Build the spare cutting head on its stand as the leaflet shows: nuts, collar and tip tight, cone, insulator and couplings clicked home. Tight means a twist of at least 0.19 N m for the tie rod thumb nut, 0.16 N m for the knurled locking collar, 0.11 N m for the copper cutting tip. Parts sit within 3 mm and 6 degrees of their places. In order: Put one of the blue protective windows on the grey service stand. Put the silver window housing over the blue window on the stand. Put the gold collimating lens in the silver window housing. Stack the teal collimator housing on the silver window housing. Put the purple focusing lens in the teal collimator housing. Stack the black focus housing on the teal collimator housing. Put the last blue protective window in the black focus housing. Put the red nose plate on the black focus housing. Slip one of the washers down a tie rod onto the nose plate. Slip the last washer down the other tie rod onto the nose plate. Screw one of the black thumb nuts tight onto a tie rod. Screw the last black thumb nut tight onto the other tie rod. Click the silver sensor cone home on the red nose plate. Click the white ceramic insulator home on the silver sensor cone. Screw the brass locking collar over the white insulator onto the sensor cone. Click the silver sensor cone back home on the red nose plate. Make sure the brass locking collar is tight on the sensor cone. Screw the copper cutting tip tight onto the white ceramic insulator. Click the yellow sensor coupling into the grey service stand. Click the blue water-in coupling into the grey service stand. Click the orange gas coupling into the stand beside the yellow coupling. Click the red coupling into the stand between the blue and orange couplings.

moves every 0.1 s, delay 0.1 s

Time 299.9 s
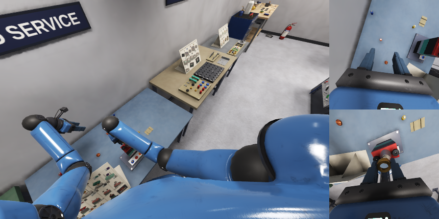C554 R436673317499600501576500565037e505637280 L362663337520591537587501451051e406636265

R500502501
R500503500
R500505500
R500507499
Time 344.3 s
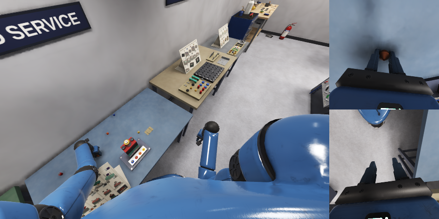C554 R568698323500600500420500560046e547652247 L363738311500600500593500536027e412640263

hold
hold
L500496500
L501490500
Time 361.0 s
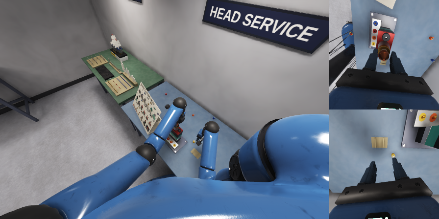C554 R568698323500600500420500560046e547652247 L523676349501600501551499586036e479628282

L500499499499446500500
L500499500499445500500
L500499500500445500500
L500499500500445500500
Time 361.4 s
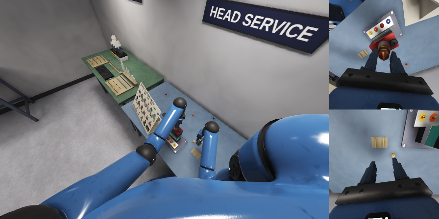C554 R568698323500600500420500560046e547652247 L523675348500600501469500595036e479628282

L500500500499445500500
L500499500499445500500
L500499500500446500500
L500499500500446500500
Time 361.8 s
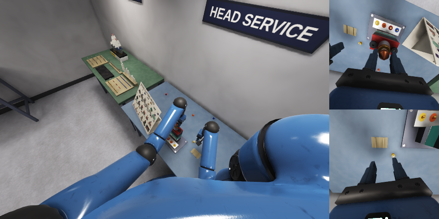C554 R568698323500600500420500560046e547652247 L523675349500600500413500550036e479628283

L500500499500445500500
L500499500500445500500
L500499500500445500500
L500499500499445499500
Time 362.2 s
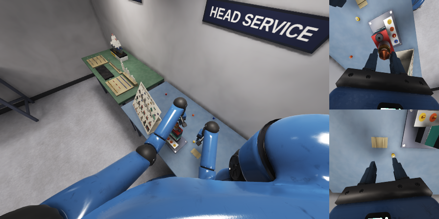C554 R568698323500600500420500560046e547652247 L523675349500600500405500468036e479628283

L500499500499445499500
L499499500500445500500
L500500499500445500500
L500500499500445500500
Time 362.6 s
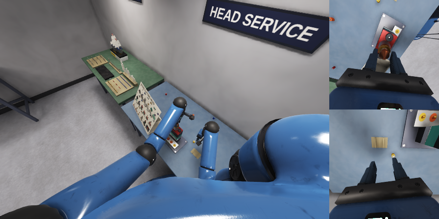C554 R568698323500600500420500560046e547652247 L523675348501600500471500404036e479628282

L500499500499445500500
L500499500499445500500
L500499500500451500497
L500499500500471500500
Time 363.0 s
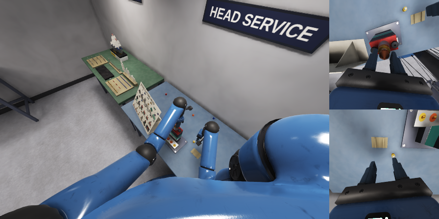C554 R568698323500600500420500560046e547652247 L523675348501600500540500408036e479628283

hold
hold
L500500500500500500497
hold
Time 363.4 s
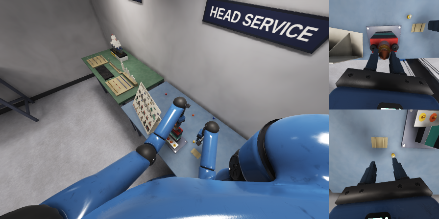C554 R568698323500600500420500560046e547652247 L523675349501600500548500412030e479628283

L500500500500500500497
hold
L500500500501500500497
hold
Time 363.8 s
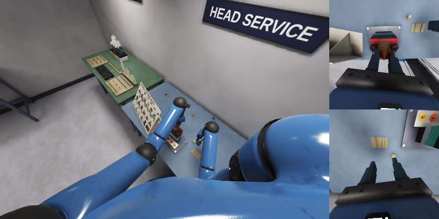C554 R568698323500600500420500560046e547652247 L523675349501600500548500412027e479628283

L500500500500506500500
L499500500500526500500
L499500500500546500500
L500500500501554500500
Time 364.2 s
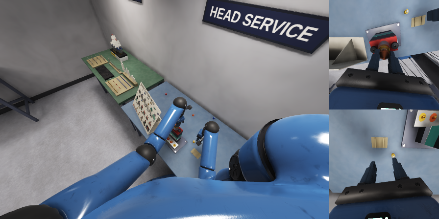C554 R568698323500600500420500560046e547652247 L523675348501600500512500401027e479628283

L500500500501555500500
L500500500501555500500
L500500500500555500500
L500500501500555500500
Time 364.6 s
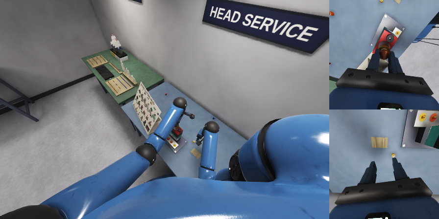C554 R568698323500600500420500560046e547652247 L523675348501600500434500425027e479628283

L500500501501555500500
L500500501501555500500
L500500501501555500500
L500500501501555500500
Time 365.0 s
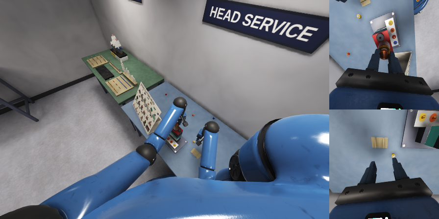C554 R568698323500600500420500560046e547652247 L523675349500600500400500500027e479628283

L500500501501554500500
L500500501500555500500
L500500501500555500500
L500500500501555500500
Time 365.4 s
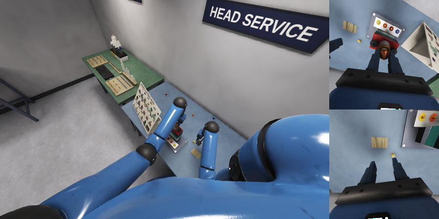C554 R568698323500600500420500560046e547652247 L523675348500600500442500581027e479628283

L500500500501555500500
L500500501501555500500
L500500500501555500500
L500500500501555500500
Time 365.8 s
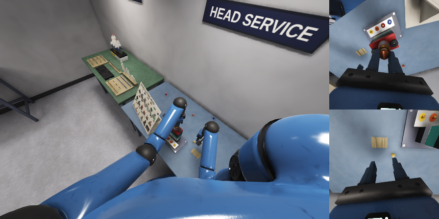C554 R568698323500600500420500560046e547652247 L523675348501600500512500599027e479628283

L500500500500555500500
L500500500500555500500
L500500500501555500500
L500500500501554500500
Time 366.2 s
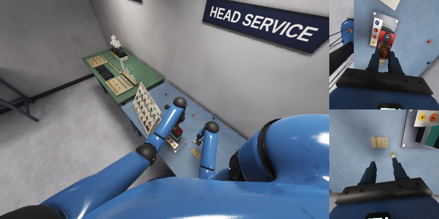C554 R568698323500600500420500560046e547652247 L523675348500600500582500557027e479628283

L500500500501555500500
L500500500500555500500
L500500500500550500500
L500500500500529499500
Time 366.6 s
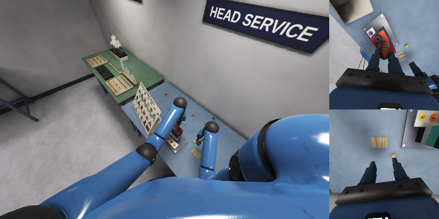C554 R568698323500600500420500560046e547652247 L523675348500600500598500479027e479628283

L500500500500509499500
hold
hold
L500500500500500500509
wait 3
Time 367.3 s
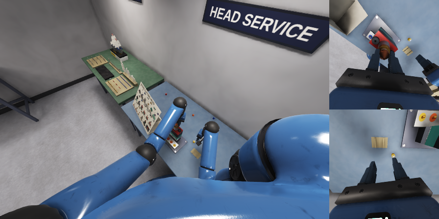C554 R568698323500600500420500560046e547652247 L523675349501600500596499471027e479628283

hold
hold
L500500500500495500500
L500500500500474500500
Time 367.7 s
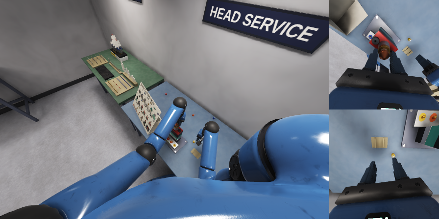C554 R568698323500600500420500560046e547652247 L523675348501600500596499472036e479628283

L500499500500454500500
L500499499500447500500
L500500499500445500500
L500500500499445500500
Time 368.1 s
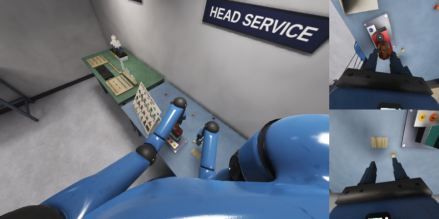C554 R568698323500600500420500560046e547652247 L523675348501600500592499539036e479628282

L500500500499445500500
L500500500500445500500
L500500500500445500500
L500499500499445500500
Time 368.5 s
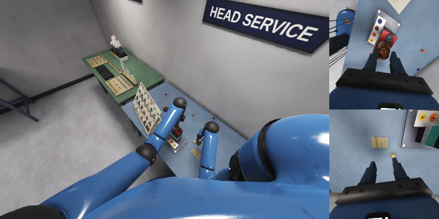C554 R568698323500600500420500560046e547652247 L523675348501600501522499598036e479628282

L500499500499445500500
L499500500500445500500
L499500500500445500500
L500500499499445500500
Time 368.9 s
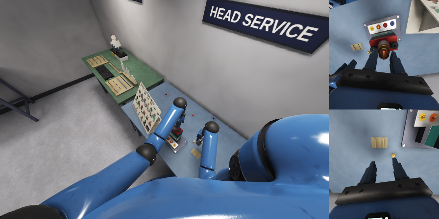C554 R568698323500600500420500560046e547652247 L523675349500600501450500587036e479628282

L500500499499446500500
L500500500500445500500
L500499500500445500500
L500499500500445500500
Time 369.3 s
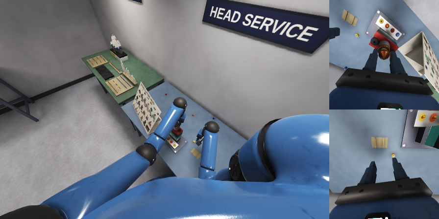C554 R568698323500600500420500560046e547652247 L523675348500600500402500520036e479628283

L500500500500445500500
L500500500500445499500
L500500500500445499500
L500500500499446500500
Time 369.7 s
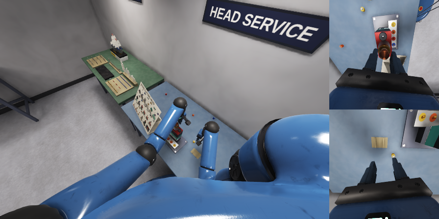C554 R568698323500600500420500560046e547652247 L523675349501600501420501440036e479628282

L500500499499445500500
L500499500500445500500
L500499500500446500500
L500499500500445500500
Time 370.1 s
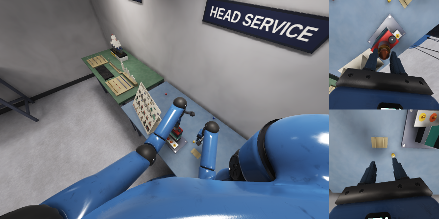C554 R568698323500600500420500560046e547652247 L523675349500600500502500400036e479628283

L500500499500450500497
L500500499500471500500
L500500500500491500500
L500500500500499500497
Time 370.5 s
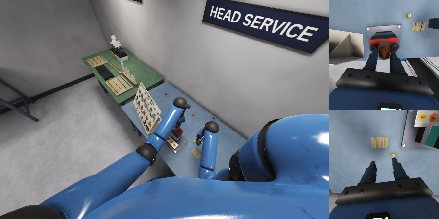C554 R568698323500600500420500560046e547652247 L523675348500600500547500412033e479628283

hold
L500499500500500500497
hold
L500500500500500500497
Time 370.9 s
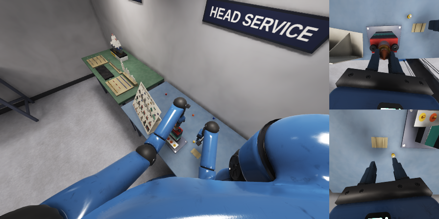C554 R568698323500600500420500560046e547652247 L523675348500600500548500412028e479628283

hold
hold
L500500500500506500500
L500500500500526500500
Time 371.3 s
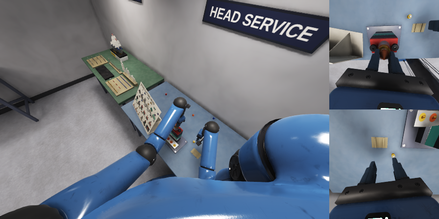C554 R568698323500600500420500560046e547652247 L523675348500600500544500410027e479628283

L500500500500545500500
L500500500500553500500
L500500500500555500500
L500500500501555500500
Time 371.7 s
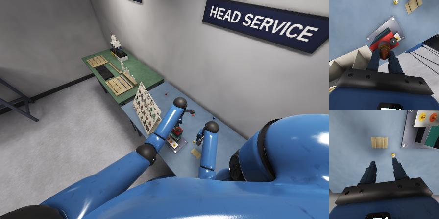C554 R568698323500600500420500560046e547652247 L523675348500600500470500404027e479628283

L500500500501555500500
L500500500500555500500
L500500500500555500500
L500500500500555500500
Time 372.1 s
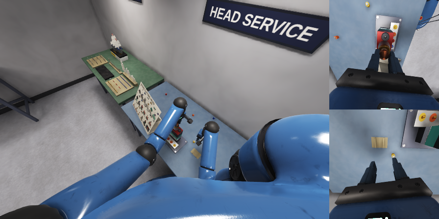C554 R568698323500600500420500560046e547652247 L523675348500600500409500459027e479628283

L500500501500555500500
L500500501500555500500
L500500500501555500500
L500500500501555500500
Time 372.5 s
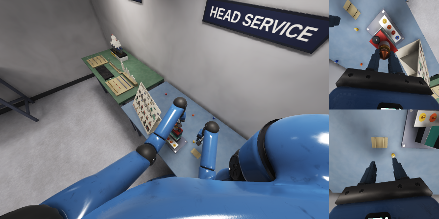C554 R568698323500600500420500560046e547652247 L523675348500600500414500550027e479628283

L500500501500555500500
L500500500500555500500
L500500500501555500500
L500500500501555500500
